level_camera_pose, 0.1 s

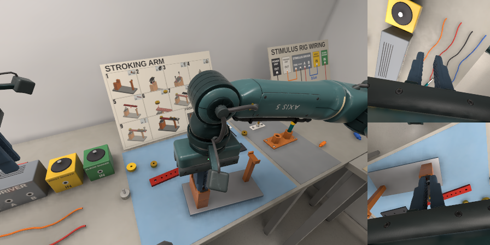R 41 324 210, 0 100 0, -96 0 -26, 7. L -339 259 215, 0 100 0, 57 0 -82, 19. Base. Head -6 37. Camera 1299, 0 60 80, 100 0 0
R510581303500600500404500474007 L415565304500600500557500418019 B500500500 E500500

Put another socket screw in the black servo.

R510581303500600499404500474000 L415564304500600500557500418019
